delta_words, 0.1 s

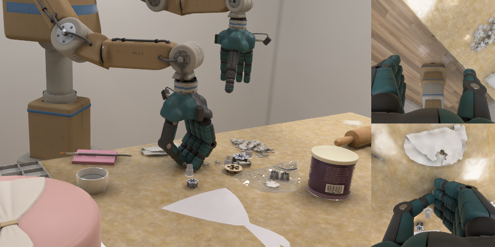R 18 429 1086, 2 100 2, 86 -3 51, 0, tips 0 -10 176, 43 13 182, 14 13 182, -14 13 182, -43 13 182. L 180 300 1503, 0 100 0, -21 0 -98, 156, tips 0 97 180, 43 -93 183, 14 -93 183, -14 -93 183, -43 -93 183. Camera 456, 2 30 95, 100 -6 0

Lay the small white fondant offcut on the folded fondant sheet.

R up 11t500508497i500496498m500496498r500496498l500496498 L right 0
